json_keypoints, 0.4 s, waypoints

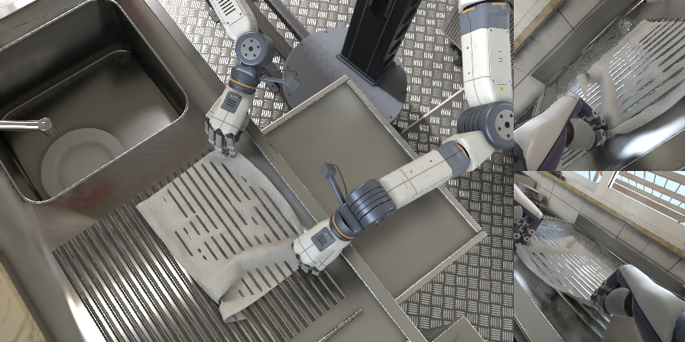R 656 88 919, 30 23 -93, 92 17 34, 0, tips 13 48 124, 22 51 126, 4 53 129, -12 47 122, -28 48 109. L 704 352 886, 3 -1 -100, -97 23 -3, 0, tips 15 -40 124, 22 -50 126, 4 -49 126, -13 -47 121, -28 -49 109. Camera 964 425 2056, -26 -22 -94, -69 73 2
{"right": {"points": [619.6, 61.3, 1030.3, 646.4, 86.8, 915.7, 664.9, 90.1, 922.5], "thumb": [12.9, 47.8, 123.8], "index": [21.8, 51.1, 125.9], "middle": [4.5, 53.3, 129.1], "ring": [-12.4, 47.1, 122.0], "little": [-27.5, 48.5, 109.5]}, "left": {"points": [700.6, 352.7, 1006.2, 694.6, 354.3, 885.9, 714.1, 349.7, 886.6], "thumb": [14.8, -39.8, 124.4], "index": [21.7, -50.4, 125.7], "middle": [4.3, -48.5, 126.2], "ring": [-12.7, -46.9, 121.2], "little": [-28.0, -49.4, 109.2]}}

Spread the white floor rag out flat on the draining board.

{"right": {"points": [620.3, 61.7, 1029.8, 647.0, 87.1, 915.2, 665.5, 90.5, 922.0], "thumb": [20.3, 85.6, 100.7], "index": [18.2, 25.2, 112.6], "middle": [5.0, 34.9, 118.3]}, "left": {"points": [700.1, 352.7, 1023.3, 696.8, 353.5, 902.9, 716.5, 349.2, 904.0], "thumb": [20.8, -79.8, 101.4], "index": [18.5, -26.8, 114.1], "middle": [5.1, -35.3, 118.9], "ring": [-12.7, -46.8, 121.1], "little": [-27.9, -50.2, 109.2]}}
